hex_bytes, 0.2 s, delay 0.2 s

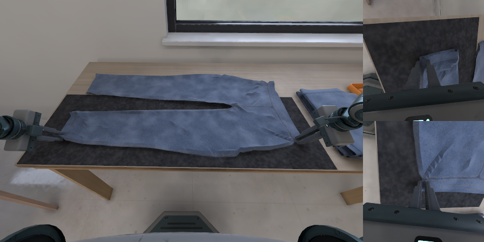R 486 530 322, 0 98 22, 1 -22 98, 10. L -506 526 337, 1 90 43, 2 -43 90, 16. Base. Head 0 52. Camera 549, 0 78 62, 100 0 0

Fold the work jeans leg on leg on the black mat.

800800800800800800EC58047FA8017F67FF802EBB800800800800800
